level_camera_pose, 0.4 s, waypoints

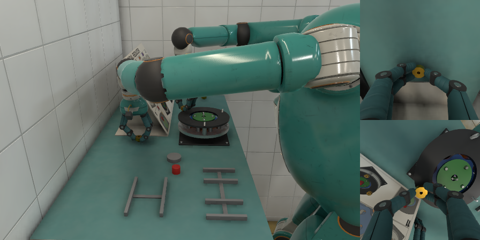R 13 358 966, 2 100 -4, 69 -5 -72, 15, tips 0 -16 144, 12 15 146, -12 17 146. L -145 433 872, 5 100 9, -99 4 11, 15, tips 0 16 144, 12 -16 146, -12 -17 146. Base. Camera 452, 0 39 92, 100 0 0
R503589492502600496569495428015t500500500i500500500m500500500 L464608468505600509401504511015t500500500i500500500m500500500 B500500500

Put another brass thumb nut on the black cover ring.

R504590492499600495483495402000t500517492i500488496m500482493 L464608468505600509401504511001t500482492i500514494m500514494
